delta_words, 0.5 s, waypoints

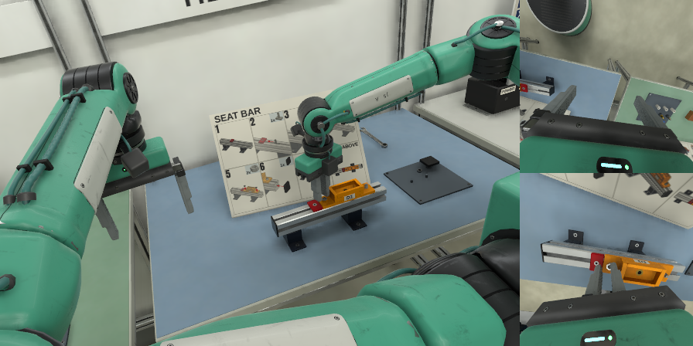R 70 545 725, 0 100 0, 80 0 61, 16. L -227 341 446, 0 100 0, -93 0 -36, 110. Base. Camera 1520, -8 54 84, 99 15 0

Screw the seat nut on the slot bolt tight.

R down 1 near 1 ccw 68 L right 0 tipaway 0 B500500500
